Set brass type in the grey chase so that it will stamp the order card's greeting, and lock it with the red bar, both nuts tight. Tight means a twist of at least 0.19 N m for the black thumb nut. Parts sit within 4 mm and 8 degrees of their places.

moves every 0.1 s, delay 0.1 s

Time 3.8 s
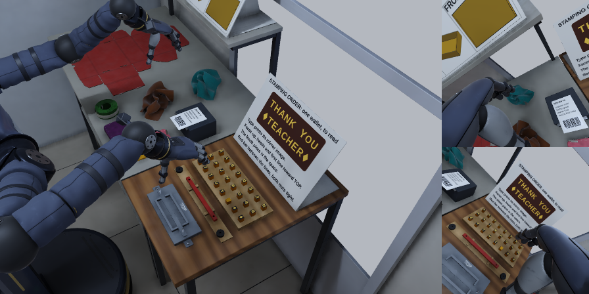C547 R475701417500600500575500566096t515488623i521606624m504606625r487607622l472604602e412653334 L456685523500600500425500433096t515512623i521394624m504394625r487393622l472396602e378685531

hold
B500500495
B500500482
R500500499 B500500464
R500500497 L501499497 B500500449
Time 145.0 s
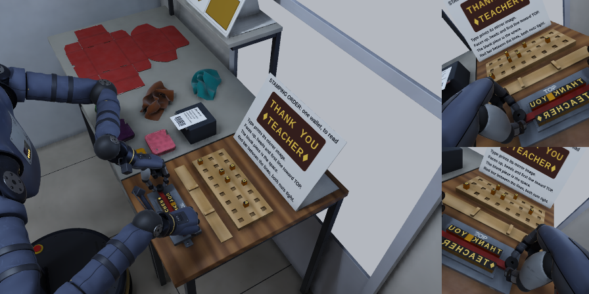C547 R474754405491597523586496550010t515530624i515564625m506545563r490543556l478542551e411703317 L453754442515597480414503450009t515470625i515436625m507455565r490458558l478460553e401720516

R499503501 L499503499
R499504500 L499504500
R499504500 L500503500
R500504500500501500500 L500503500
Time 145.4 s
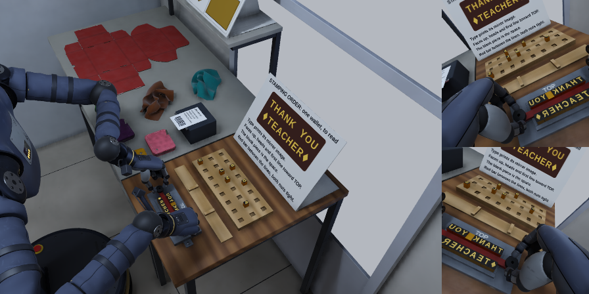C547 R474755406491597523586496550009t515530624i515564625m506545565r490543557l479542552e411703317 L453756442515597480413503450009t515470625i515436625m507455565r490458558l478460553e401721516

R500504500 L500504500e501498500
L500503500
Lt502493498i500506498l500499500
Lt502491497i500507498
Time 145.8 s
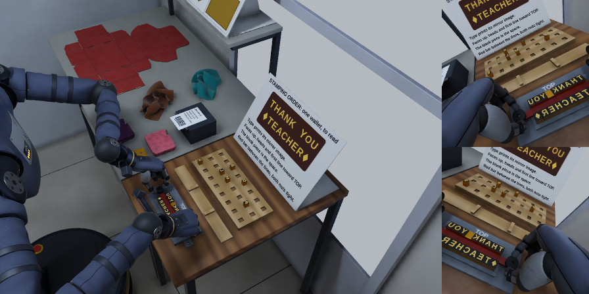C547 R474756405491597523587496549009t515530624i515564625m506545565r490543557l479542552e411704317 L453757442515597480413503450009t515470624i515436625m507455565r490458558l478459553e401721516

Lt502493498i500506499
Rt501505499i501495499r500500501 Lt501495499i500504499
R500501500t500502500i500498500r500500501 Lt500498500i500502500
R501502500t500499500i500501500r500500499 L501501501t500501500i500499499
R501502500499500501500t500498500i500502500r500500499 L501502501500500501500t500502500i500498500
R501502501t500497500i500503500 Lt500503500i500496500
R500502503 L498501505t500503500
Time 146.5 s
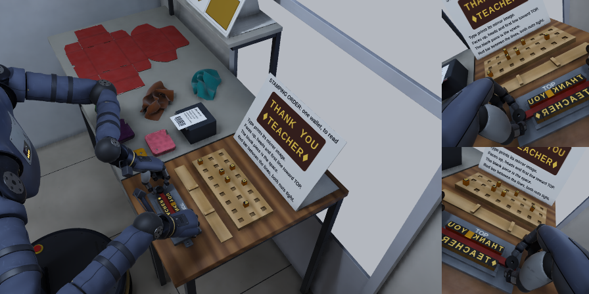C547 R474757405490597522587497549012t515528624i515566625m506545565r490543557l479542552e411705317 L453757442515597480413503450012t515472624i515434625m507455565r490458558l478459553e401721516

R496501505 L494500509i500498500
R490499501 L488500503
R488499495m500500502r500499502l500499501 L486500495t500501500m500501504r500502503l500500502
R495500491t500499500m500499504r500499504 L494500491m499500506r500502504l500500503
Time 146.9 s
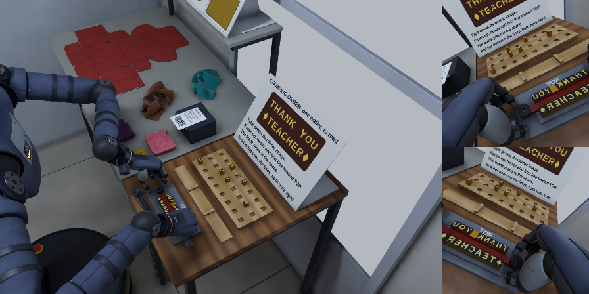C547 R472757406490597522587497549016t515526624i515570626m506545565r490543557l479542552e411704317 L449757444515597480413503450016t515474624i515432625m507455565r490458558l478459553e400722519

R502501490m500499504r500499504l500499502 L503500491r501502504l501502505
R504501487i500493499r500500502 L506500489m500501503l501502503e505495491
R502500485i500491498r500500501l500500502 L505500486i501504500m500500502r500500502l501501502e507490490
R500500489i500490498 L502500489i501506499e506489494
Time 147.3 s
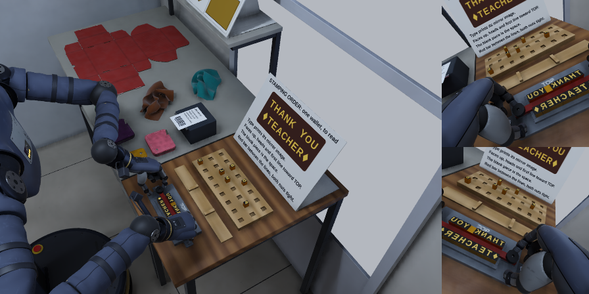C547 R472757403490597522587497550018t515526624i515574626m506544569r491542561l479541554e409700315 L451757441515597480414503449019t515475624i514426626m506456571r491460562l479461557e401721516

R502501496i501489498 L502499496i501509499m500500501e504491499
R514500508 L511499505i501510499r500500501e502492504
R524499516i501493499 L520499513i502510499
R515500516i500500501m500500501r500499501l500499501 L514500515i501504499
